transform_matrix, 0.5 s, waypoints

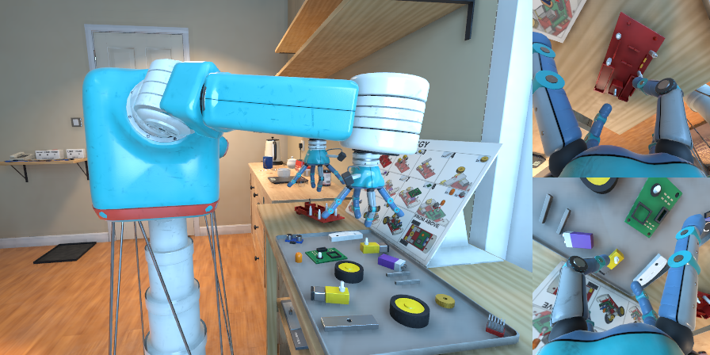R 456 -216 900, 0 0 -100, 24 97 0, 46, tips 0 -30 123, 91 0 113, 0 30 123, -91 0 113. L 475 73 917, 0 0 -100, -15 -99 0, 46, tips 0 30 123, 96 0 108, 0 -30 123, -92 0 112. Base. Camera 63 -761 1111, 27 95 -17, 96 -27 -1
right matrix: -0.971 0.238 -0.004 0.456 0.238 0.971 -0.004 -0.216 0.003 -0.005 -1.000 0.900; gripper: 0.046; thumb: 0.000 -0.030 0.123; index: 0.091 0.000 0.113; middle: 0.000 0.030 0.123; ring: -0.091 0.000 0.113
left matrix: 0.988 -0.155 -0.004 0.475 -0.155 -0.988 0.001 0.073 -0.004 -0.001 -1.000 0.917; gripper: 0.046; thumb: 0.000 0.030 0.123; index: 0.096 0.000 0.108; middle: 0.000 -0.030 0.123; ring: -0.092 0.000 0.112
base: 0.000 0.000 0.000

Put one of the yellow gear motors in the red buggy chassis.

right matrix: -0.970 0.238 0.047 0.465 0.237 0.971 -0.010 -0.220 -0.048 0.001 -0.999 0.832; thumb: 0.000 -0.029 0.124; index: 0.096 0.000 0.108; middle: 0.000 0.029 0.123; ring: -0.094 0.000 0.110
left index: 0.096 0.000 0.109; ring: -0.096 0.000 0.108
base: 0.000 0.000 0.001
